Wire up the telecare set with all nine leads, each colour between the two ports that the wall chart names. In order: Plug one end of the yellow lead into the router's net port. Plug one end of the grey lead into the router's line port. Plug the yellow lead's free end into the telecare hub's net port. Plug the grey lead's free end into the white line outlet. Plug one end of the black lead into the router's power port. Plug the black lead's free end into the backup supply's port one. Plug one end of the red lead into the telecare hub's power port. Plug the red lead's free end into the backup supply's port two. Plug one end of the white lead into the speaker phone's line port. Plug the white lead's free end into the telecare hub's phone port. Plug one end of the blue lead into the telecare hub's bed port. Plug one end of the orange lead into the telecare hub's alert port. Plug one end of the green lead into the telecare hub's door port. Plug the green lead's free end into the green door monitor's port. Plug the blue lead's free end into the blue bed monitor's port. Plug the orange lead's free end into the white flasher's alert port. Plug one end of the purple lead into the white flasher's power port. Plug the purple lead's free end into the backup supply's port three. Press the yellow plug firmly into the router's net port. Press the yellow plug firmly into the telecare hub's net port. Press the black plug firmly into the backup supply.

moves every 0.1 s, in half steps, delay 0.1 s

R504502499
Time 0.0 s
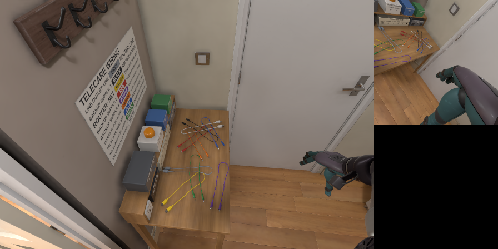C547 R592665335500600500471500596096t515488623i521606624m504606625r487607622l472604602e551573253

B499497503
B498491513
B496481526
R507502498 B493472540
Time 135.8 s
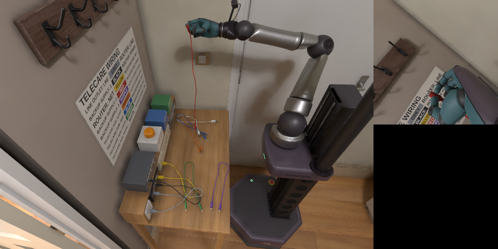C547 R490595470411498455455501589001t517534607i519555608m507545563r490543555l478542551e633621465

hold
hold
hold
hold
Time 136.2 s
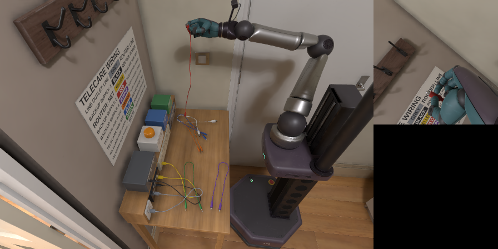C547 R490595470411498455455501589001t517534607i519555608m507545563r490543555l478542551e633621465

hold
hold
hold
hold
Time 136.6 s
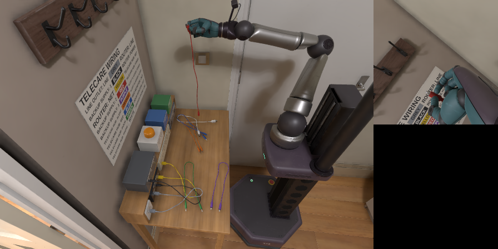C547 R490595470411498455455501589001t517534607i519555608m507545563r490543555l478542551e633621465

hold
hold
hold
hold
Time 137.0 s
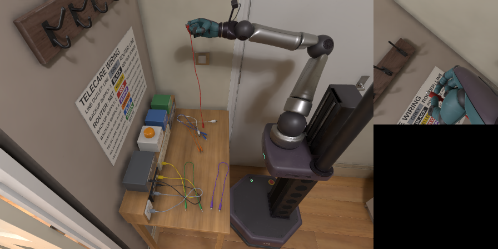C547 R490595470411498455455501589001t517534607i519555608m507545563r490543555l478542551e633621465

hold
Rt501507497i501495497
hold
hold
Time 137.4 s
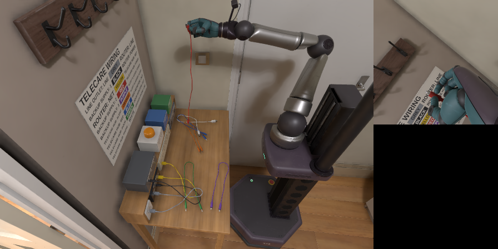C547 R490595470411498455455501589001t518534607i519555608m507545563r490543555l478542551e633621465

hold
hold
hold
hold
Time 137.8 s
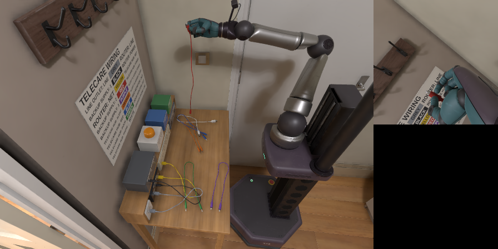C547 R490595470411498455455501589001t518534607i519555608m507545563r490543555l478542551e633621465

hold
hold
hold
hold
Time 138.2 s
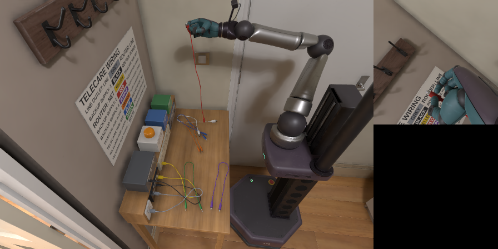C547 R490595470411498455455501589001t518534607i519556608m507545563r490543555l478542551e633621465

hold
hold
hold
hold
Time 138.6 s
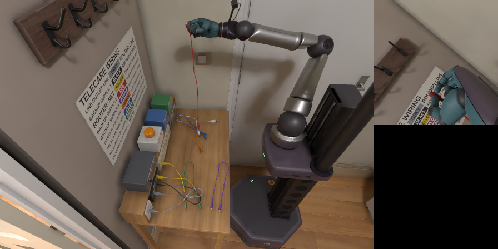C547 R490595470411498455455501589001t518534607i519556608m507545563r490543555l478542551e633621465

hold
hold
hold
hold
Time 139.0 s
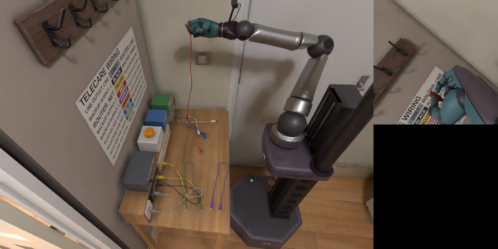C547 R490595470411498455455501589001t518534607i519556608m507545563r490543555l478542551e633621465

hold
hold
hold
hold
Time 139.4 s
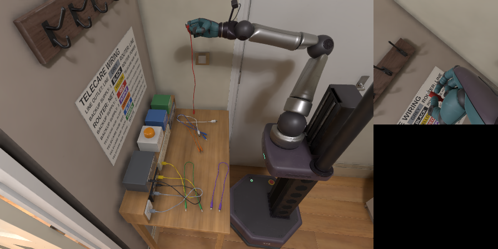C547 R490595470411498455455501589001t518534607i519556608m507545563r490543555l478542551e633621465

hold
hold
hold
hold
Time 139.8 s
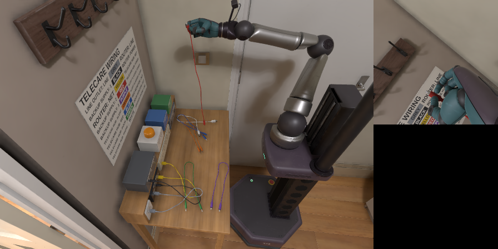C547 R490595470411498455455501589001t518534607i519556608m507545563r490543555l478542551e633621465

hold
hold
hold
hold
